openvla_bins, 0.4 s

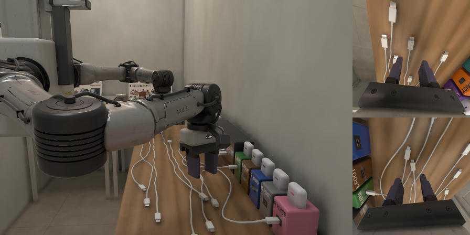R 64 127 677, 3 99 17, -86 11 -51, 40. L -59 2 1228, -1 97 26, 99 -2 12, 40. Base. Camera 333, 1 -98 -21

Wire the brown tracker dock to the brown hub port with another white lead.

127 129 127 128 128 128 108 125 131 133 128 125 128 108 128 128 128
